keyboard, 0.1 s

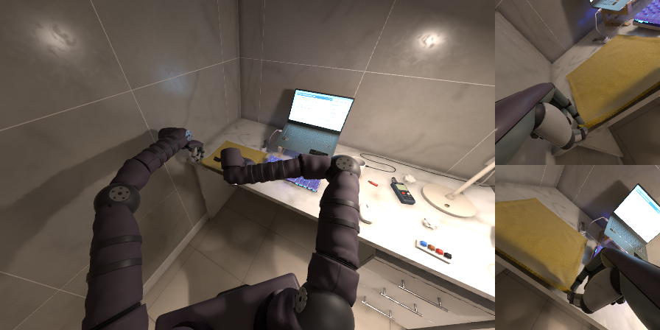R -19 615 583, 2 100 3, 48 -4 87, 0, tips 15 34 140, 15 48 140, 7 35 75, -9 32 65, -22 32 58. L -274 615 723, 2 100 4, -48 4 -88, 0, tips 14 -33 140, 15 -49 141, 7 -35 76, -9 -32 66, -23 -33 59. Camera 667, 0 67 74, 100 0 0

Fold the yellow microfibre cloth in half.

R> middle 0 0 -1 ring 0 1 -2 little 0 0 -1 L> middle 0 0 -1
